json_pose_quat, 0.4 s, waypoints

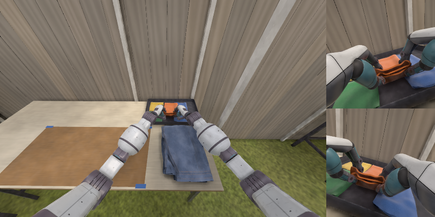R 809 -108 857, 34 39 -85, 93 -1 37, 4, tips 21 48 154, 30 71 156, 6 72 154. L 813 -13 857, 34 -39 -85, -93 1 -38, 5, tips 21 -48 153, 30 -73 155, 5 -73 154. Base. Head 0 42. Camera 121 0 1549, 74 0 -67, 0 -100 0
{"right": {"position": [0.809, -0.108, 0.857], "rotation": [0.007, -0.656, -0.705, -0.270], "gripper": 0.004, "thumb": [0.021, 0.048, 0.154], "index": [0.030, 0.071, 0.156], "middle": [0.006, 0.072, 0.154]}, "left": {"position": [0.813, -0.013, 0.857], "rotation": [0.007, 0.651, -0.709, 0.271], "gripper": 0.005, "thumb": [0.021, -0.048, 0.153], "index": [0.030, -0.073, 0.155], "middle": [0.005, -0.073, 0.154]}, "base": [0.000, 0.000, 0.000], "head": [-0.001, 0.732]}

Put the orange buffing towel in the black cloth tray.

{"right": {"position": [0.803, -0.108, 0.851], "rotation": [-0.013, -0.648, -0.705, -0.288], "gripper": 0.000, "thumb": [0.023, 0.067, 0.148], "index": [0.029, 0.058, 0.151], "middle": [0.006, 0.068, 0.153]}, "left": {"position": [0.806, -0.013, 0.850], "rotation": [-0.012, 0.643, -0.709, 0.289], "gripper": 0.000, "thumb": [0.023, -0.064, 0.148], "index": [0.029, -0.060, 0.151], "middle": [0.006, -0.068, 0.152]}, "head": [-0.001, 0.731]}
